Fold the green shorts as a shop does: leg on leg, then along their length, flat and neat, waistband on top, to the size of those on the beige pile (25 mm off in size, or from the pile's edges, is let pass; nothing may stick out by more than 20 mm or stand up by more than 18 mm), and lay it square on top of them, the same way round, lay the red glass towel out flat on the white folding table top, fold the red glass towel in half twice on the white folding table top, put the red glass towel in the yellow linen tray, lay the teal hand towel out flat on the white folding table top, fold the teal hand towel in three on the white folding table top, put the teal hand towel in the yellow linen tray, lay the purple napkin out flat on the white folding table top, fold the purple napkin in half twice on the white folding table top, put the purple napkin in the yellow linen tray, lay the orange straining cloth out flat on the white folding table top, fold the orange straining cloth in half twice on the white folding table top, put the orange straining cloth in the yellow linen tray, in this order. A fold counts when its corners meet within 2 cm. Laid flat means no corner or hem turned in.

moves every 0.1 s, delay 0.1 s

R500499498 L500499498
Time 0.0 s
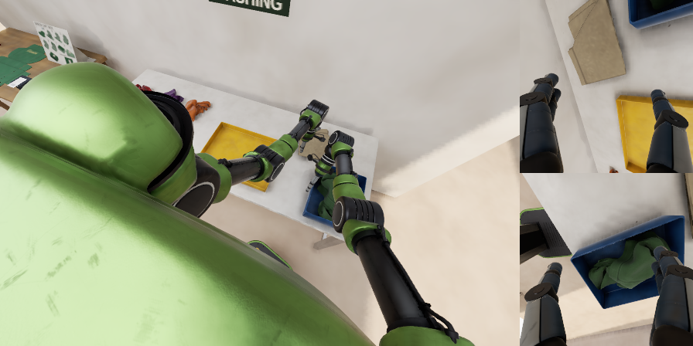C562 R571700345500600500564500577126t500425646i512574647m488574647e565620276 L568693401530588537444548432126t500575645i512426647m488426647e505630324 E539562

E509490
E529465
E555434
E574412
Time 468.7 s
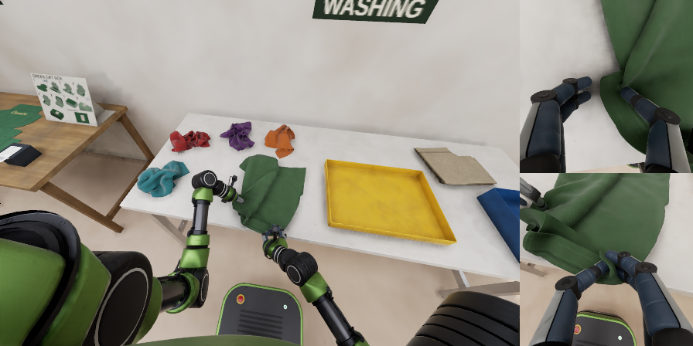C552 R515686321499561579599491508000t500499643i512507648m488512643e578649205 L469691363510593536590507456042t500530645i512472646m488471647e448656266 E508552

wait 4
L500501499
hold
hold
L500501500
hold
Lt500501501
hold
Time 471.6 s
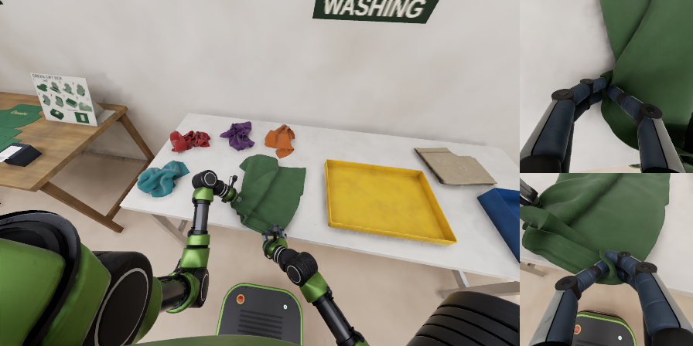C552 R515686321499561579599491508000t500499643i512507648m488512643e578649205 L469691363509593536590508456001t500509646i512492647m488488647e448656266 E508552

L500502499t500499499i500506499m500507499
Lt500499499i500507499
Lm500508499
L501502499
Lm500508499
L501502499m500509499
hold
L501502499t500494497i500506497m500507497
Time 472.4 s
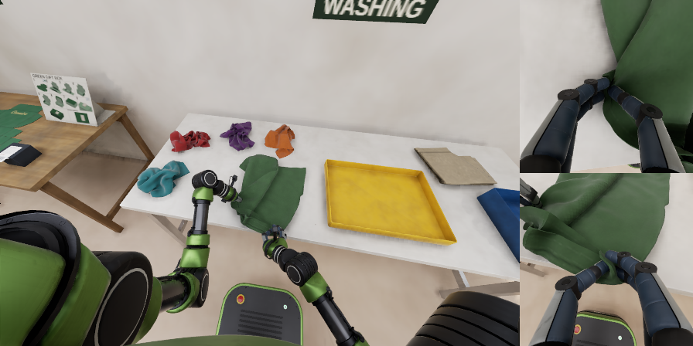C552 R515686321499561579599491508000t500499643i512507648m488512643e578649205 L469691363509593536590508456001t500511647i512496648m488491649e448656266 E508552

L501502499t500481491i500515492m500516492
Lt500471483i500524486m500524486
L501501498t500466478i500528483m500528484
hold
L500500499m500524486
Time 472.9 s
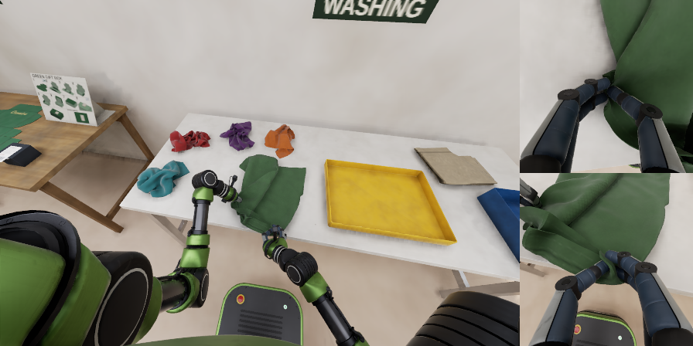C552 R515686321499561579599491508000t500499643i512507648m488512643e578649205 L469691363509593536590508456000t500509646i512497647m488496646e448656266 E508552

hold
Lt500471482i500525485m500522488
Lt500469481i500527485m500523487
Lt500468480i500528484m500524486
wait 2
L500496499
L499490498
L498483497501498499500t500470482i500526485m500522488
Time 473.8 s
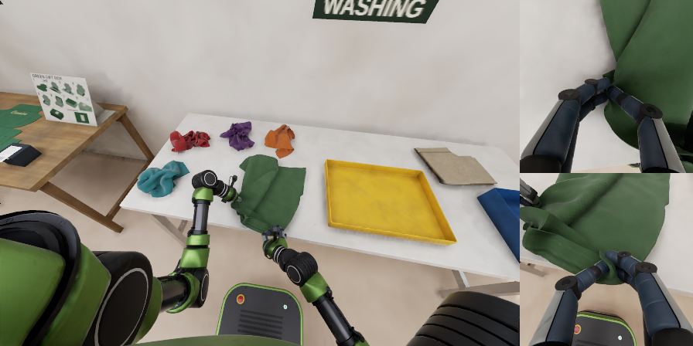C552 R515686321499561579599491508000t500499643i512507648m488512643e578649205 L469691363510593536590508456000t500509645i512497648m488496646e448656266 E508552

L496477495503496498500t500476486i500521488m500518490
L493475491505494496500t500481491i500517492m500513494
L490475489507493494500t500484493i500515493m500511495
L487477487508492493500
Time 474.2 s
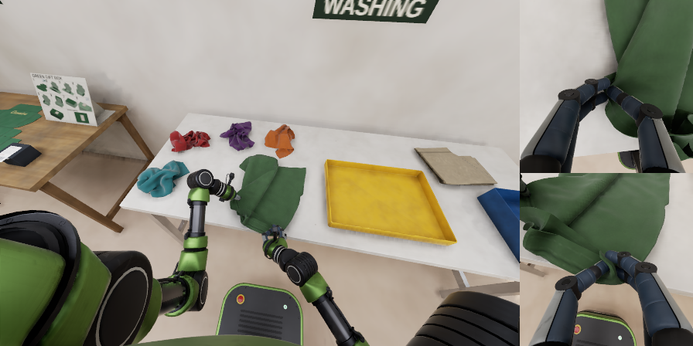C552 R515686321499561579599491508000t500499643i512507648m488512643e578649205 L467683361511591540592506461000t500509645i512497648m488495647e448656264 E508552

L486480487508491494500t500483492
L487484489507492495500
L490488491505494496500
L494493494
